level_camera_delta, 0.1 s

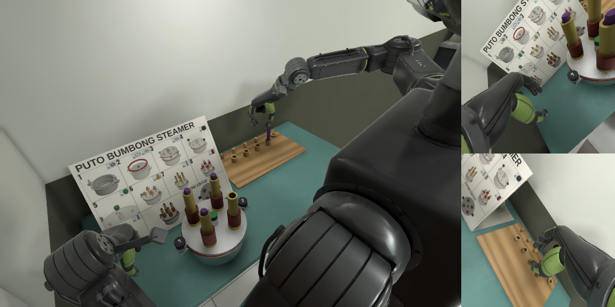R 89 450 746, 0 100 0, -90 0 43, 30, tips 14 24 124, 24 70 126, 6 69 125, -10 40 66, -22 39 59. L -245 497 261, 0 100 0, 35 0 -94, 41, tips 15 -19 124, 23 -75 125, 6 -75 125, -10 -40 66, -22 -39 60. Base. Camera 1470, -4 62 78, 100 6 0

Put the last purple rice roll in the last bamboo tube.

R524511534501502500499t500500500i500500500m500500500r500500500l500500500 L500501500500500500501t500500500i500501500m500500500r500500500l500501500 B500500500
